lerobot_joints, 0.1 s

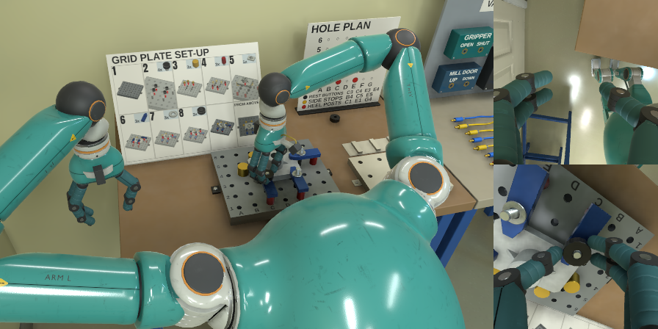R joints 141 64 -92 125 -65 78 156, 379 -90 90, 0 0 -100, -35 94 0, 29, tips 0 -24 145, 12 21 146, -12 24 147. L joints 137 104 -74 128 -56 104 -38, 339 299 187, 0 0 -100, -10 -99 0, 54, tips 0 36 145, 12 -34 146, -12 -35 146. Torso joints 380. Base. Camera -269 360 787, 65 -39 -65, -49 -87 3
{"right_j1.pos": 141.0, "right_j2.pos": 63.8, "right_j3.pos": -92.0, "right_j4.pos": 124.8, "right_j5.pos": -65.4, "right_j6.pos": 78.1, "right_j7.pos": 156.0, "right_grip.pos": 23, "right_thumb_x.pos": 0.0, "right_thumb_y.pos": -23.7, "right_thumb_z.pos": 145.0, "right_index_x.pos": 11.5, "right_index_y.pos": 21.4, "right_index_z.pos": 146.3, "right_middle_x.pos": -11.5, "right_middle_y.pos": 24.4, "right_middle_z.pos": 146.7, "left_j1.pos": 136.7, "left_j2.pos": 104.2, "left_j3.pos": -74.2, "left_j4.pos": 127.9, "left_j5.pos": -55.7, "left_j6.pos": 104.5, "left_j7.pos": -37.5, "left_grip.pos": 42, "left_thumb_x.pos": 0.0, "left_thumb_y.pos": 36.2, "left_thumb_z.pos": 145.4, "left_index_x.pos": 11.5, "left_index_y.pos": -34.1, "left_index_z.pos": 146.2, "left_middle_x.pos": -11.5, "left_middle_y.pos": -35.0, "left_middle_z.pos": 146.4, "t1.pos": 379.7, "forward.pos": 0.0, "left.pos": 0.0, "turn_left.pos": 0.0}

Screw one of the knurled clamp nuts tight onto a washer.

{"right_j1.pos": 141.5, "right_j2.pos": 63.9, "right_j3.pos": -91.5, "right_j4.pos": 124.3, "right_j5.pos": -64.6, "right_j6.pos": 78.8, "right_j7.pos": 155.7, "right_grip.pos": 31, "right_thumb_x.pos": 0.0, "right_thumb_y.pos": -29.2, "right_thumb_z.pos": 145.0, "right_index_x.pos": 11.5, "right_index_y.pos": 28.5, "right_index_z.pos": 146.3, "right_middle_x.pos": -11.5, "right_middle_y.pos": 27.7, "right_middle_z.pos": 146.8, "left_j1.pos": 136.7, "left_j2.pos": 104.2, "left_j3.pos": -74.2, "left_j4.pos": 127.9, "left_j5.pos": -55.7, "left_j6.pos": 104.5, "left_j7.pos": -37.5, "left_grip.pos": 43, "left_thumb_x.pos": 0.0, "left_thumb_y.pos": 36.8, "left_thumb_z.pos": 145.3, "left_index_x.pos": 11.5, "left_index_y.pos": -34.4, "left_index_z.pos": 146.2, "left_middle_x.pos": -11.5, "left_middle_y.pos": -35.6, "left_middle_z.pos": 146.4, "t1.pos": 379.7, "forward.pos": -0.1, "left.pos": -0.1, "turn_left.pos": 0.0}
